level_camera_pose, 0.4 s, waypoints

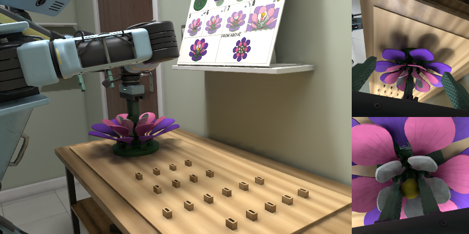R -160 228 1083, 0 100 0, -54 0 84, 28. L -316 126 1241, 25 90 -36, 80 2 60, 110. Base. Camera 351, -1 21 98, 100 4 0
R460557521500600500446500584028 L421531560525590464580502560110 B500500500

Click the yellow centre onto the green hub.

R460558521500600500446500584000
